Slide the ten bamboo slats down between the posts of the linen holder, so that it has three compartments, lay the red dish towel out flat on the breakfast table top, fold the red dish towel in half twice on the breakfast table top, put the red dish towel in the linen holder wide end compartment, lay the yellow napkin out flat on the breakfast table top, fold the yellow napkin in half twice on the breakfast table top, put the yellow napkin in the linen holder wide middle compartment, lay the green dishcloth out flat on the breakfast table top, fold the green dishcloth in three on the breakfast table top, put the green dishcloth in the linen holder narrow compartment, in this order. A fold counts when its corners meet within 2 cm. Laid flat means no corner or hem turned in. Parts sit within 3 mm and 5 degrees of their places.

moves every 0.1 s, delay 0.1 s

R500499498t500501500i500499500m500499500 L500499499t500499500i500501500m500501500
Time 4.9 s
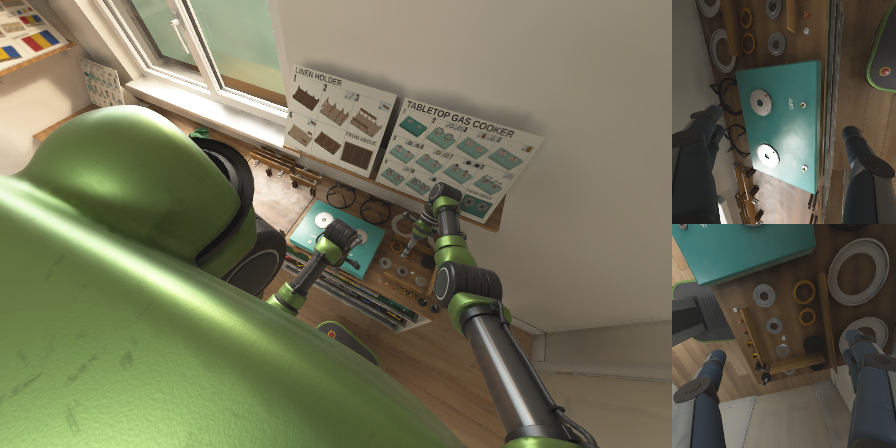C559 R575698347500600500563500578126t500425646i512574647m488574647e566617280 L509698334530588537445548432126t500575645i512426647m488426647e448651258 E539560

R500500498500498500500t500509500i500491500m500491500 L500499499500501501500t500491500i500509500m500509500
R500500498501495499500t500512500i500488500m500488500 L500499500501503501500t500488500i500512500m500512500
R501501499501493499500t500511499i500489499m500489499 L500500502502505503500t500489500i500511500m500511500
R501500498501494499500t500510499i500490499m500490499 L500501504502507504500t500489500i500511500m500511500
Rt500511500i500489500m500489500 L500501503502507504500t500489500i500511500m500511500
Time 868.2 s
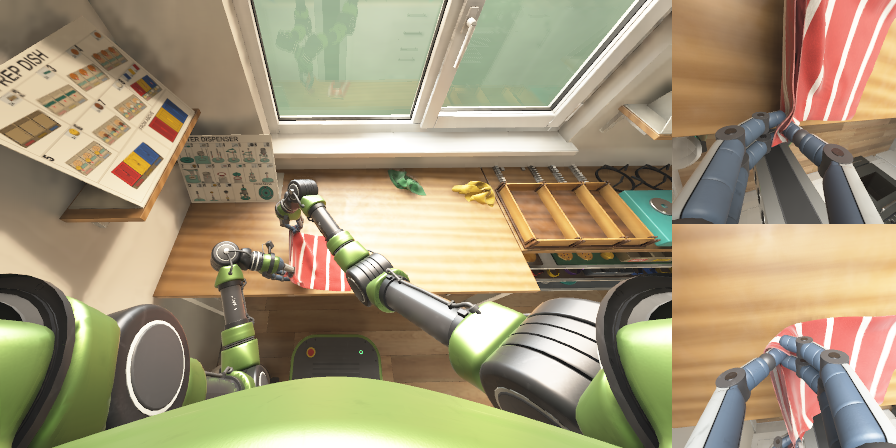C558 R456691365503600499600497500000t500495646i512504647m488502647e521633294 L456692317537593502593463505000t500505646i512493647m488496647e448654234 E500558

R510498502501500505500 L507500497500501506500
R518498501501500508500 L513499496499502511500
R525498500501501511500 L518498496499502515500
R530498499501501513500 L523497496499503518500
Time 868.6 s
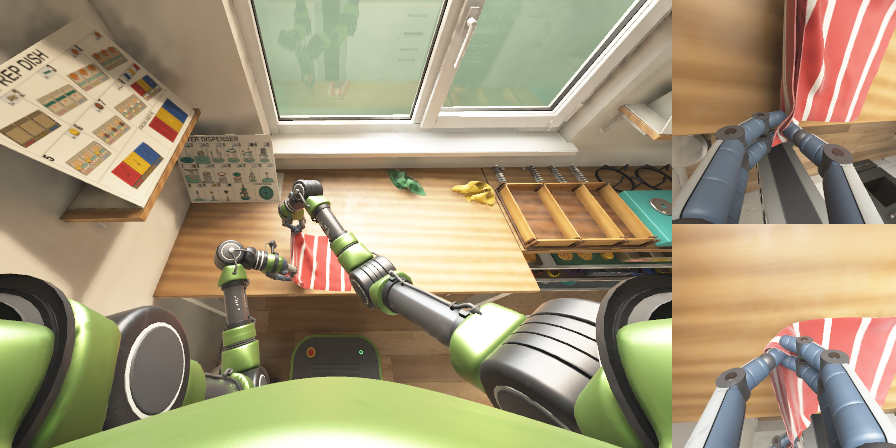C558 R459691365498600499600502501000t500495646i512504647m488502647e523635293 L458693317531595502595469504000t500505646i512493647m488496647e448654233 E500558

R532498499501501515500 L526497496499502519500
R534499499501500516500 L530498496499502519500
R537499499501500517500 L533498496499502519500
R540500499501500518500 L537499495499502519500
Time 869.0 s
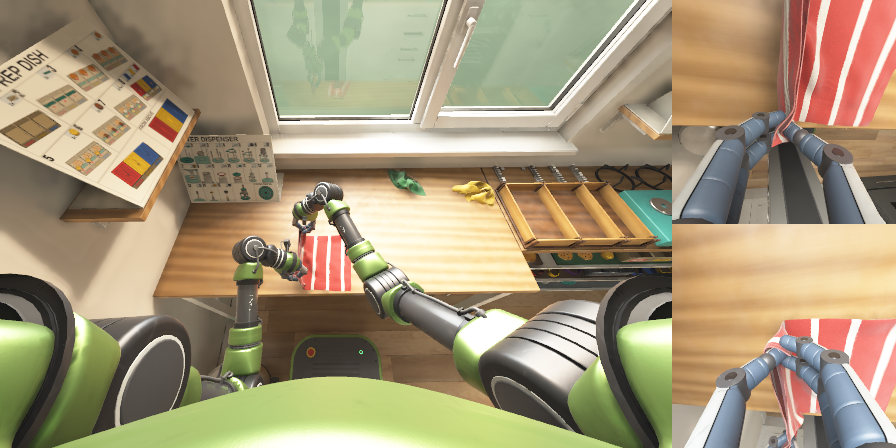C558 R468691365483599499599517500000t500495646i512504647m488502647e532641288 L465692317511599500599489502000t500505646i512493647m488496647e444653231 E500558

R542500499501501519500 L539500494500502519500
R542503499501501518500 L540501494500502517500
R541506499501501517500 L538503495501501514500
R538510500501501515500 L535506496500500511500
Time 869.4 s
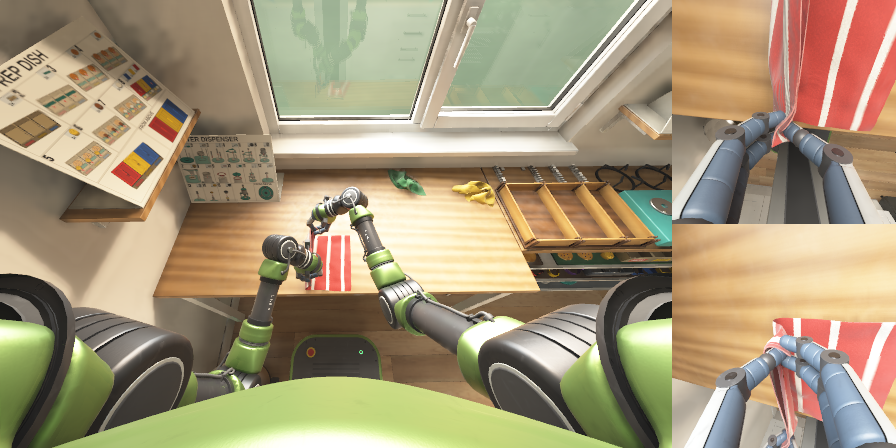C558 R480691364464593499593536500000t500496646i512504647m488502647e541646283 L476692316491600500600509500000t500505646i512493647m488496647e441654234 E500558

R535513500501501514500 L533509496500500510500
R531513501501500511500t500529480 L529511496500501508500
R528513501501500509500 L526511496500501506500
R524512501500500507500 L522510496500501504500
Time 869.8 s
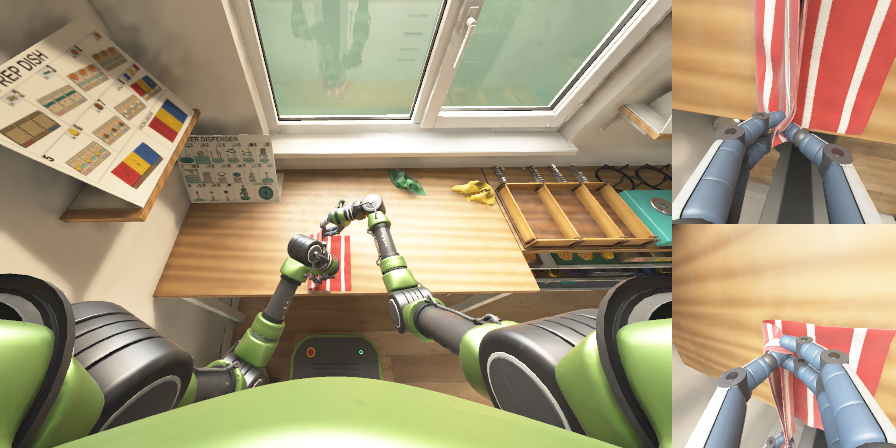C558 R490695364451587500587549500000t500498645i512504647m488500646e547648279 L485695316480598500598520500000t500505646i512493647m488496647e441654240 E500558

R520512500500501506500 L518510496500501503500
R516510500500501505500 L514509497500501503500
R512508500501501504500 L510508497
hold
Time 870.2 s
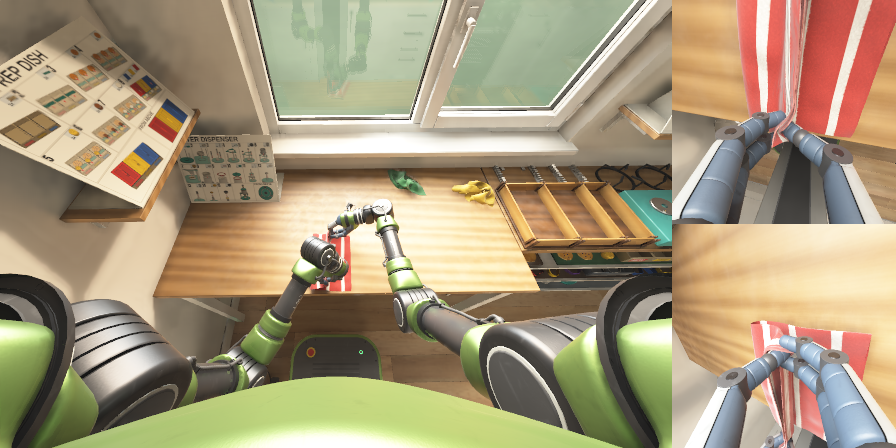C558 R495699364446584499584554500000t500498645i512504647m488500646e550648279 L491698315477597500597523499000t500505646i512493647m488496647e442654243 E500558

L503503497
hold
hold
hold
R501499501
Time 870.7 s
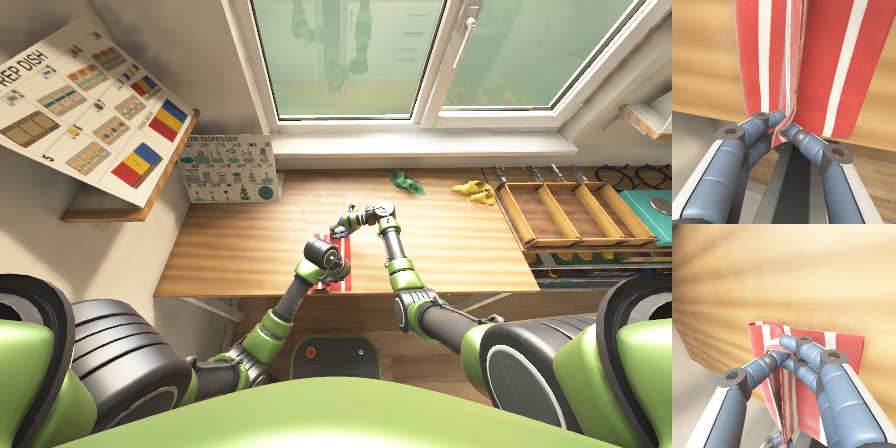C558 R497700364444583500583556500000t500498645i512503647m488500646e550648279 L492699315476597501597524499000t500505646i512493647m488496647e442654243 E500558

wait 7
R504500501500500501500 L503502498
R508502501 L507505497
R515506501 L512507497500500499500
R520509501501501502500 L516509496
R522510500 L518509496500500498500
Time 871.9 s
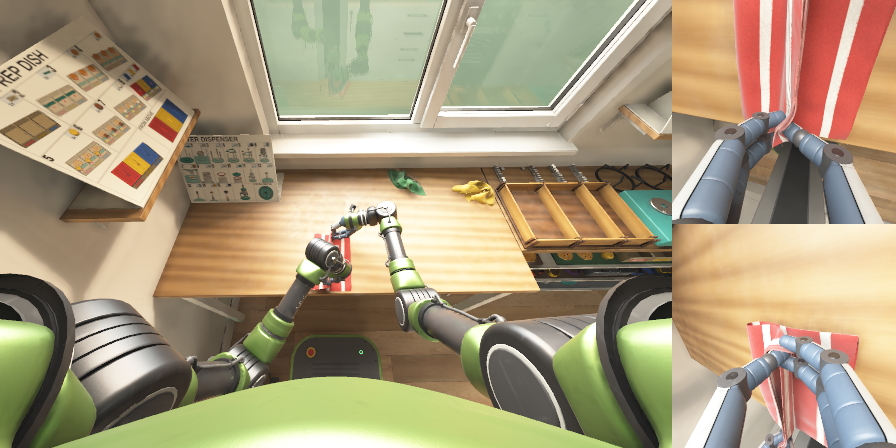C558 R498701364444583499583556500000t500498645i512503647m488500646e551648280 L493700315476597501597524499000t500505646i512493647m488496647e443654244 E500558

R521509499501501502500 L519509497
R519507499 L517508497
R516505500 L515507497499501498500
R512504500501500501500 L511506497
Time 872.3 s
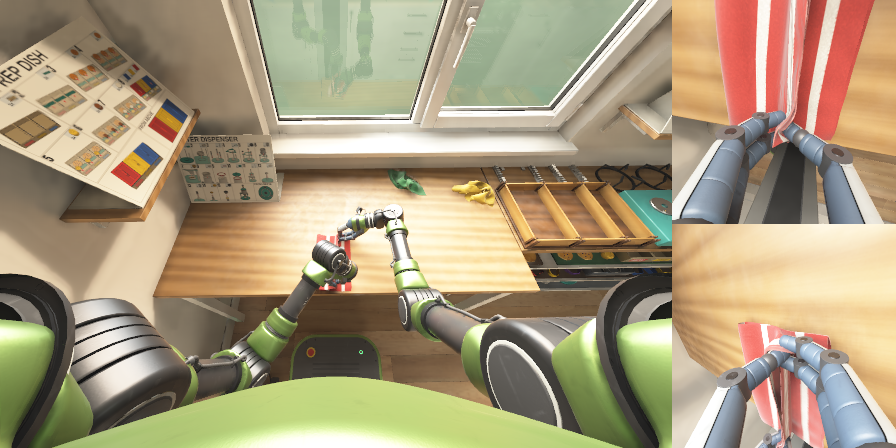C558 R504704363442582500582558500000t500498645i512503647m488500646e553648279 L499703315478597501597522499000t500505646i512493647m488496647e444654245 E500558

R508502500 L508504497
R505501500
hold
hold
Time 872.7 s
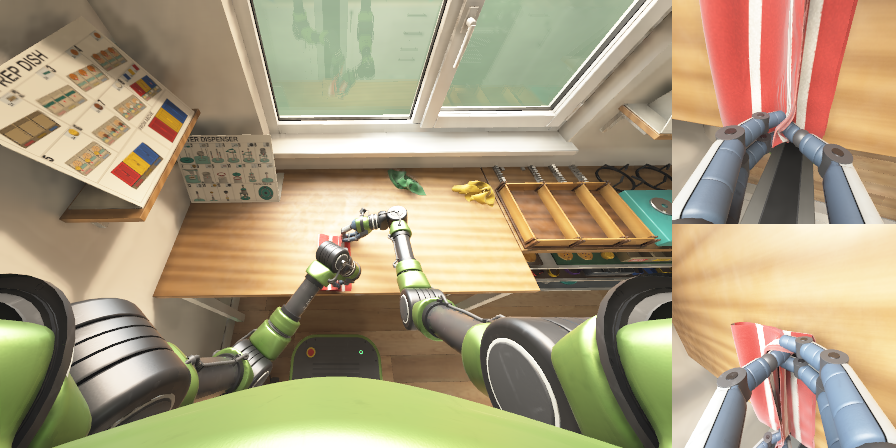C558 R507705363441581500581559500000t500498645i512503647m488500646e554648280 L502704315479598500598521498000t500505646i512493647m488496647e444654246 E500558

hold
R500498500500501493500t500527481i500477486m500479487 L500500498500499496500
R499498500500501486500t500518488i500485491m500488492 L500501498500499492500t500479486i500517490m500517490
R499497499500500480500t500500497i500500497m500503498 L501501498500499489500t500497496i500502497m500501497
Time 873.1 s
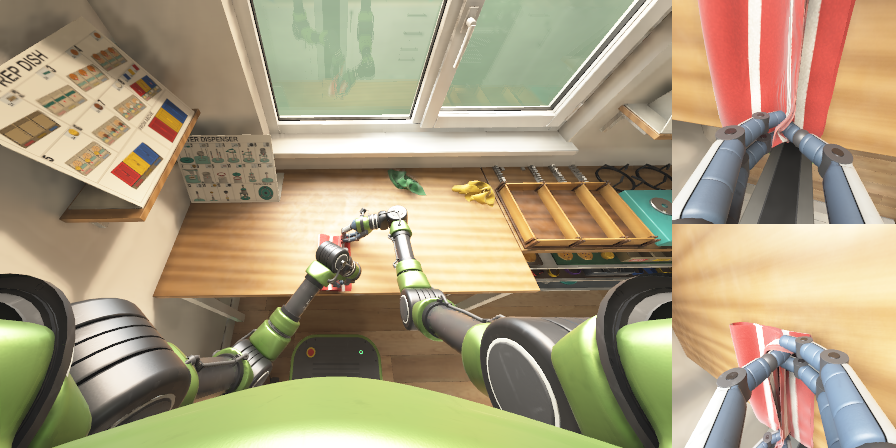C558 R508705363444583499583556500000t500498645i512503647m488500646e554648279 L502705315481598500598519498000t500505646i512493647m488496647e444654246 E500558

R498497499501500478500t500487501i500511500m500514501 L501501498500499488500t500510499i500492499m500489499
R499497499501500477500t500484501i500513500m500516501 L502501498500499487500t500512500i500490500m500487500
R499497499500501478500t500485502i500512501m500516502 L501501499500499488500t500513502i500490501m500488501
R500498498500500483500t500494501i500506501m500507501 L501501499500499491500t500506501i500495501m500494501
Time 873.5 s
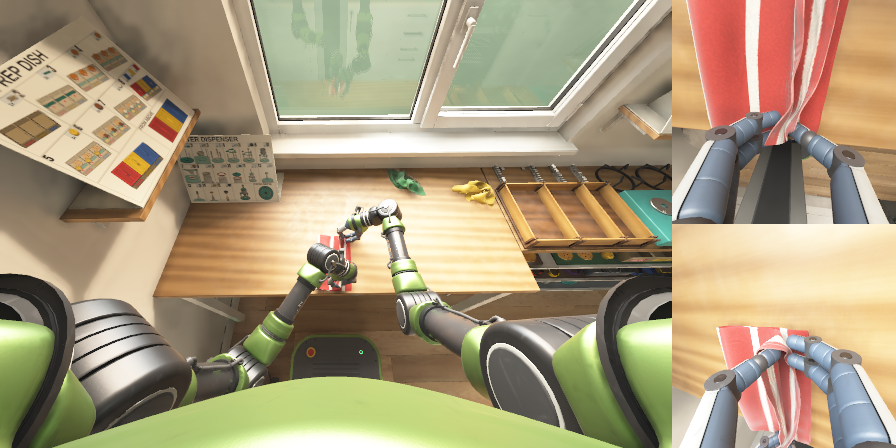C558 R508705363465594500594535500011t500485645i512513646m488513646e552649278 L503705315494600500600506499011t500515645i512486646m488486646e442654243 E500558

R500498499t500499500i500501500m500501500 L501500500t500501500i500499500m500499500
Rt500501500i500499500
Rt500501500
Lt500499500
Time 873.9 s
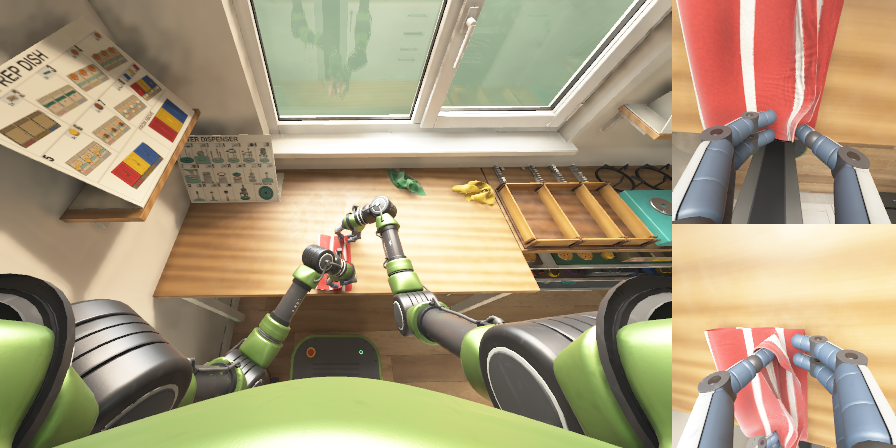C558 R508705363476597500597524500017t500482645i512516647m488517647e550649277 L503705315500600500600500500017t500518645i512483647m488483647e441654241 E500558

hold
Lt500496499i500503499m500503499
R500499499500500499500t500491500i500509500m500508500 L501499499500500499500t500498499i500502499m500502499
R502499499500501497500t500490500i500510500m500509500 L504498499500500497500t500503500i500497500m500497500
R503499499500500493500m500508500 L507498499500500493500t500510501i500491501m500491501
R506499498500500488500 L511498499500500489500t500511501i500489501m500490501
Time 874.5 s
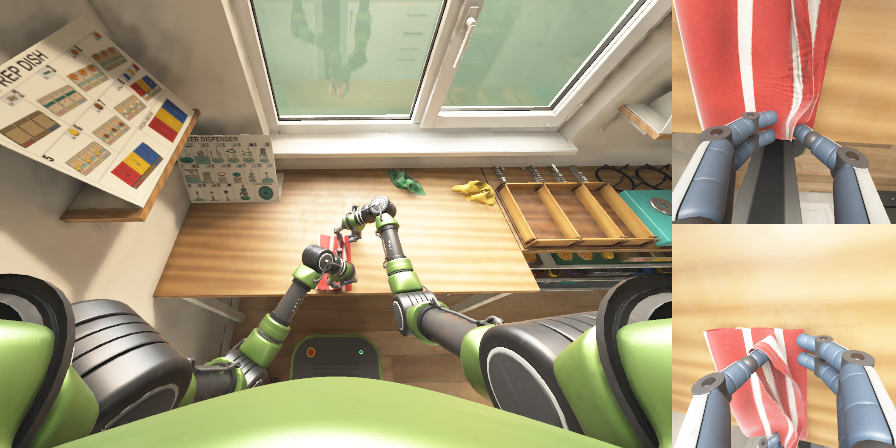C558 R508705363477597500597523500032t500475646i512524647m488523647e550649277 L504705315502600500600498500017t500517645i512483646m488483646e441654241 E500558

R507498498500500486500t500499500 L512499498500500487500
R509498499500500487500 L513499498500500487500i500496500m500496500
R510499500500500489500 L512499498501500489500
R511500501500500491500 L512499499501500490500
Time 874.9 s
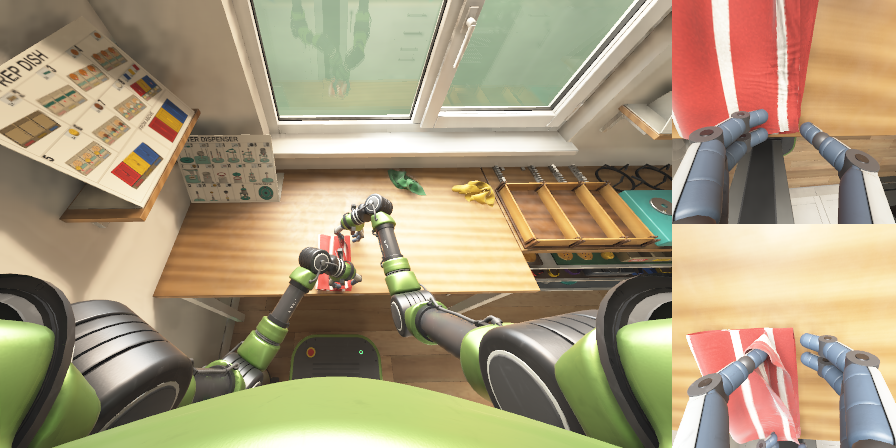C558 R511705363491600500600509500036t500473646i512526647m488526647e548649278 L508705314515599499599485500035t500527646i512474647m488475647e440654240 E500558

R511501501500500492500 L511499499500500492500
R510501502500500494500 L510500499500500493500
R508501501500500495500 L508501499500500495500
R507501501 L507501499500500496500
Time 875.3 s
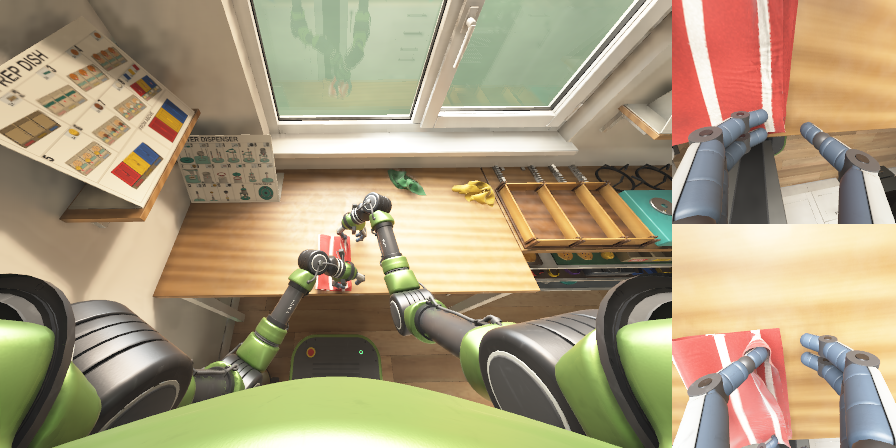C558 R515705363499600500600501500036t500473646i512526647m488526647e548648278 L512705314523597500597477500036t500527646i512474647m488474647e440654239 E500558

hold
R503500499
R501499499501500499500
hold
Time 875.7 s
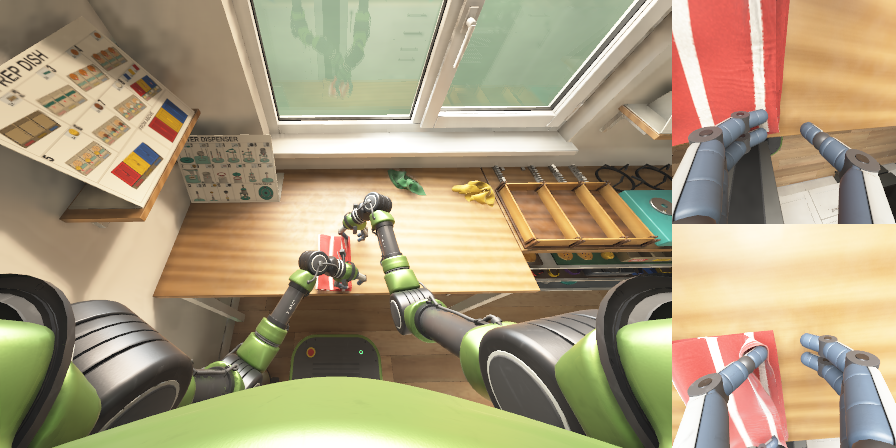C558 R516705364501600500600499500036t500473646i512526647m488526647e548648279 L513705314526597500597474500036t500527646i512474647m488474647e440654239 E500558

R500499499
R500499499500500500500
hold
R499495498 L500500499
R498490497
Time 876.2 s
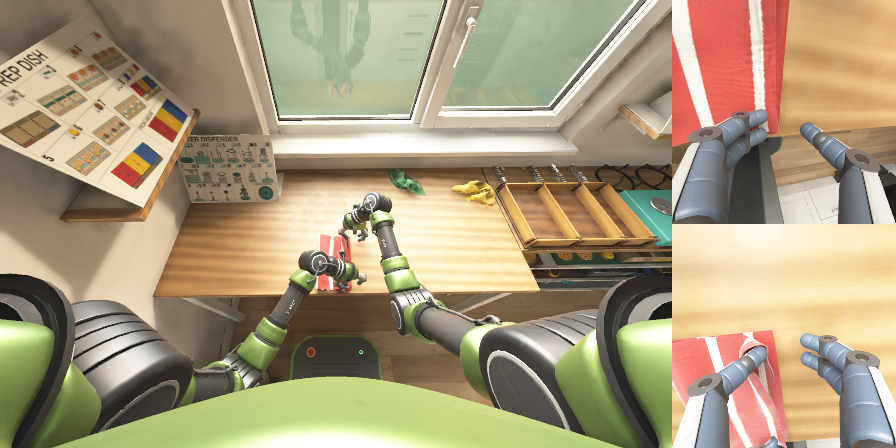C558 R516705364502600500600498500036t500473646i512526647m488526647e548648278 L513705314526597500597474500036t500527646i512474647m488474647e440654239 E500558

R495487495 L501501499
R493486494 L501502498
R490487494 L501502499
R488487495 L500502499
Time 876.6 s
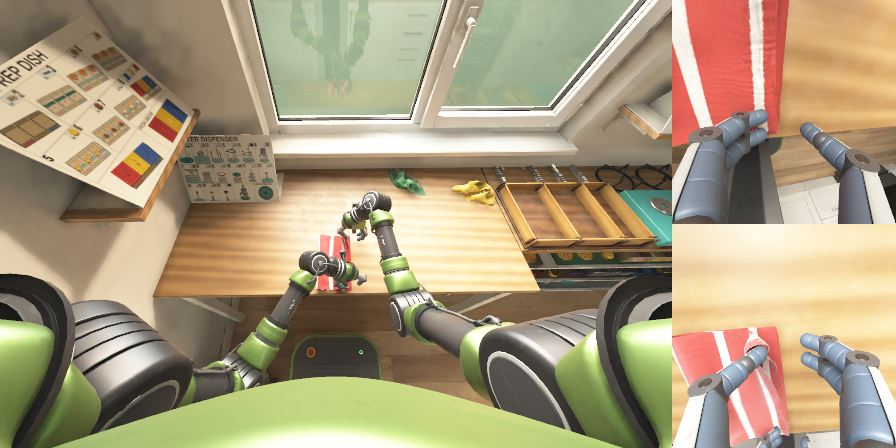C558 R515702362502600500600498500036t500473646i512526647m488526647e548649278 L513706314526597500597474500036t500527646i512474647m488474647e440654239 E500558

R485487496 L500502500
R484488496
R488491497
hold
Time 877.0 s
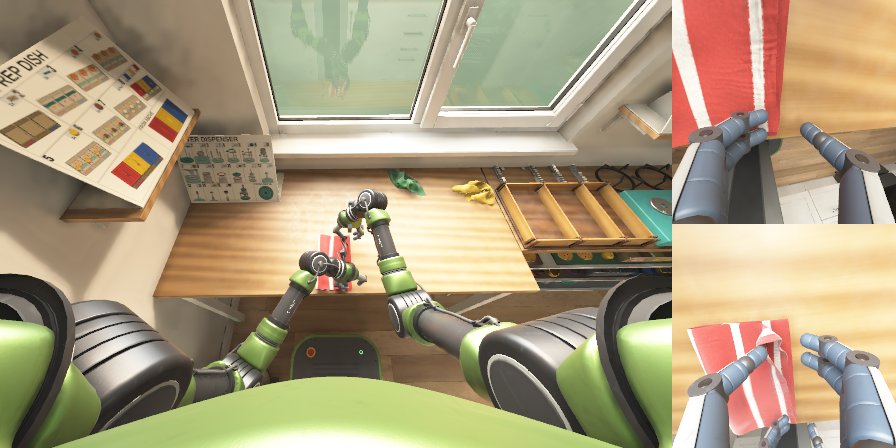C558 R510698361502600500600498500036t500473646i512526647m488526647e547649277 L513706314526597500597474500035t500527646i512474646m488474647e440654239 E500558

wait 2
Lm500499500
Li500499500
R501497500 L500496499
R503492502 L499488499
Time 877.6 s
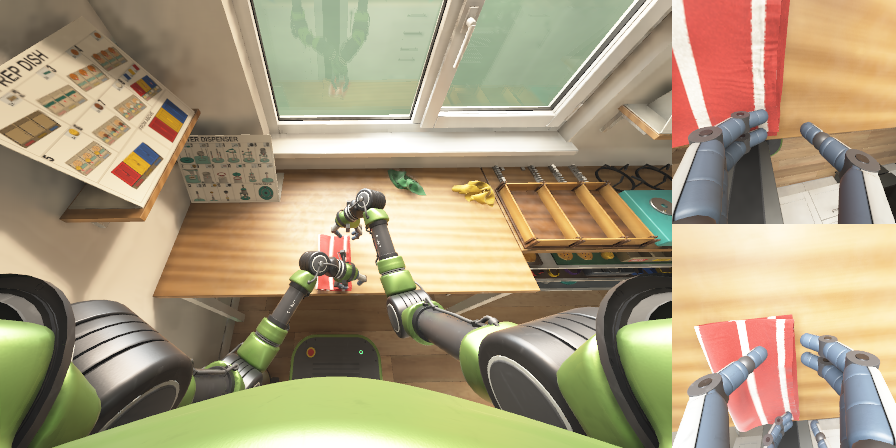C558 R509697361502600500600498500036t500473646i512526647m488526647e546649277 L513706314526597500597474500035t500527646i512474646m488474646e440654239 E500558

R506487503 L498480500
R507485503 L497476501
R508484502 L496474502
R508484502 L495474501
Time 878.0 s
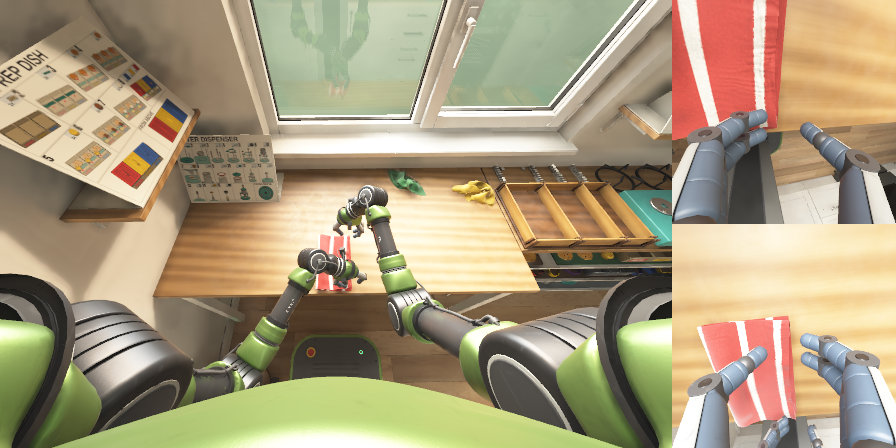C558 R511694362502600500600498500036t500473646i512526647m488526647e546648278 L513701315526597500597474500036t500527646i512474646m488474646e440654239 E500558

R510483503503501502500 L490474504501497498500
R513483505507504506500 L482476509504493495500
R516482506512507509500 L476479515506488492500
R517482506514509511500 L474480518507485490500
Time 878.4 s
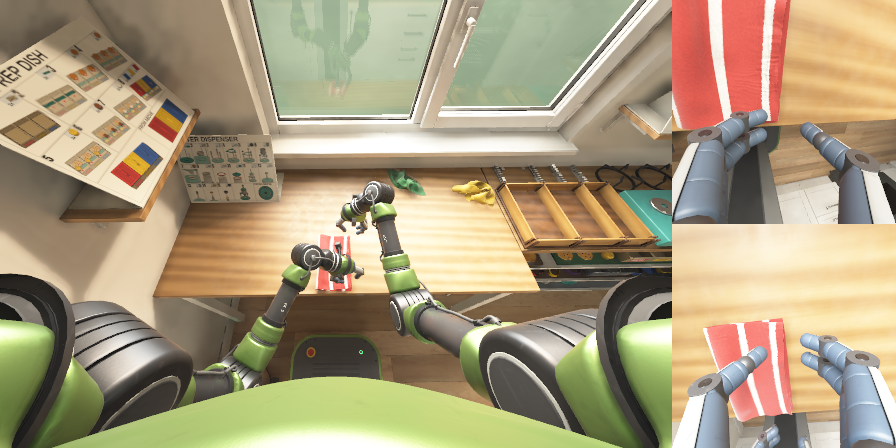C558 R513689363500600502600500499036t500473646i512526647m488526647e547648278 L510693316528596502596472502036t500527646i512474646m488474646e440654238 E500558

R518482506515509511500 L474481520508484489500
R517483506515510512500 L473481520508483489500
R518482507515510512500 L472481520509483489500
R518482507515511512500 L471481520509482489500
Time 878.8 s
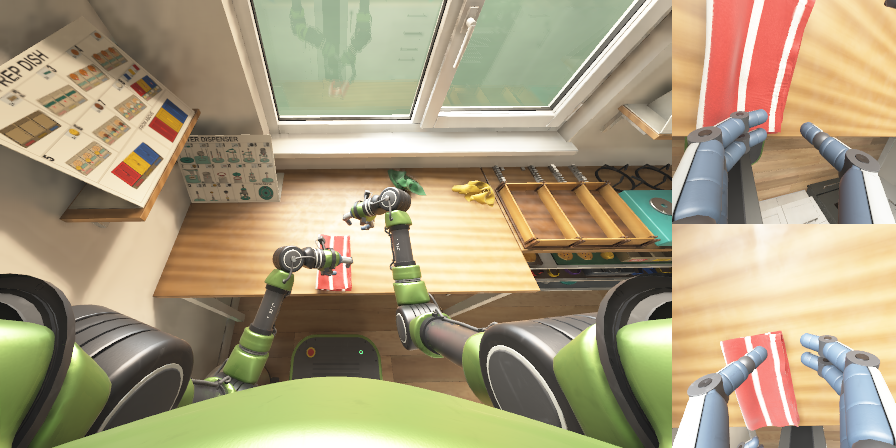C558 R519683367487597520598515489036t500473646i512526647m488526647e551651270 L501687324538591516590459517036t500527646i512474646m488474646e439653231 E500558

R518481507515511512500 L469480520509482490500
R517482506515511512500 L468480521510481490500
R518482507516512512500 L467479522510480490500
R519483507515513513500 L466479523510480490500
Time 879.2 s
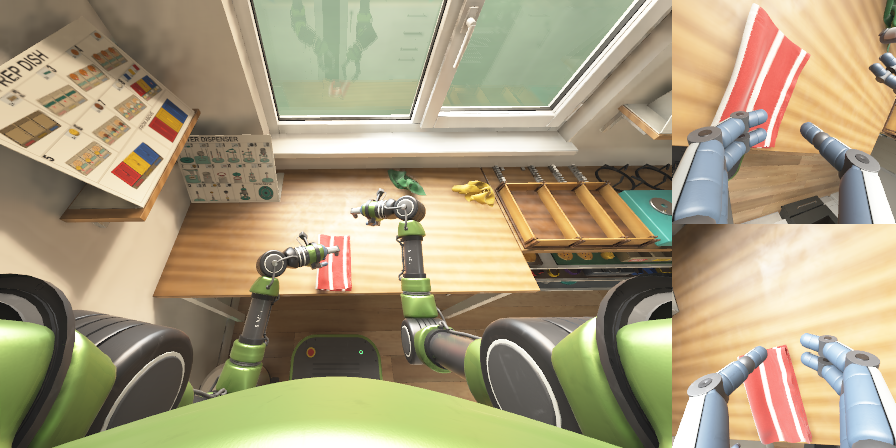C558 R524678369479591536594529482036t500473646i512526647m488526647e554653262 L493681330543585530581449528036t500527646i512474646m488474646e440652223 E500558

R520482508515514513500 L466479523511479489500
R521481508515515514500 L466479524511479489500
R521480507515515514500 L466479524511479490500
R521481506515516514500 L466479525511478490500
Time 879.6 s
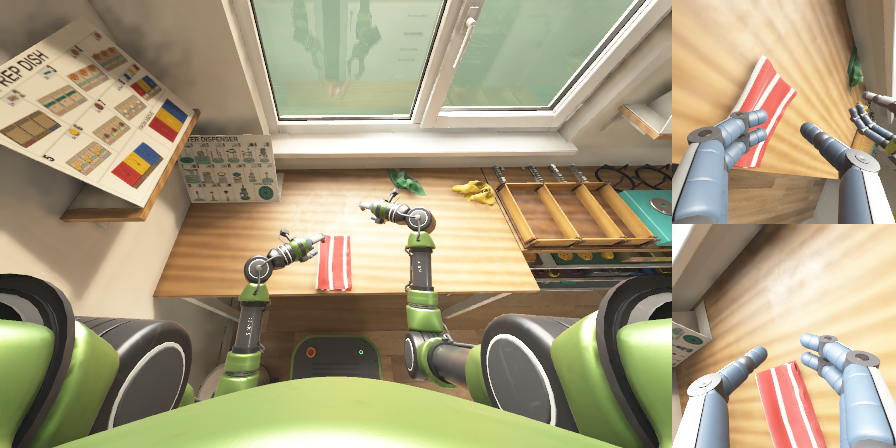C558 R531671373472579555584547474036t500473646i512526647m488526647e554654254 L481673339544574552565434539036t500527646i512474646m488474646e442650218 E500558

R520481506515517515500 L467479524511478490500
R518483505514518515500 L467480523511478490500
R516484504513518515500 L468481522510478490500
R514484504512518515500 L469482522509478490500
